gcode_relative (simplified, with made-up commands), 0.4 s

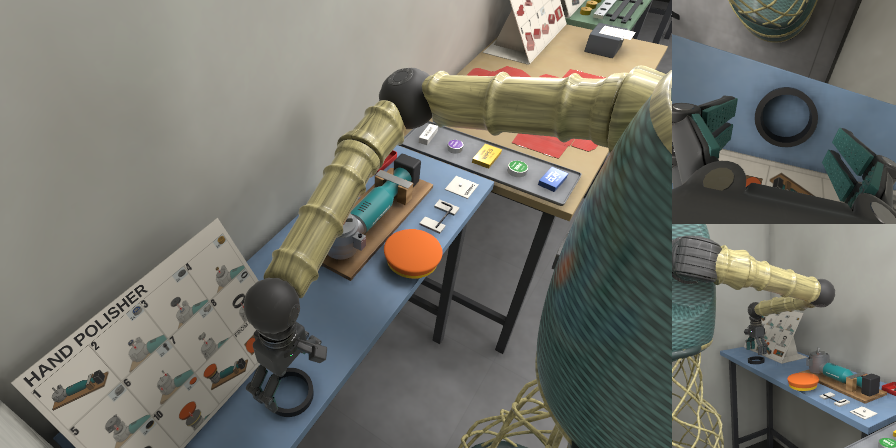R 538 230 59, 0 0 -100, 0 100 0, 112. Base. Camera 162 527 929, 44 -55 -71, -80 -59 -4

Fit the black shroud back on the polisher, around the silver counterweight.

G91 G1 X-0.2 Y0.2 Z-11.3
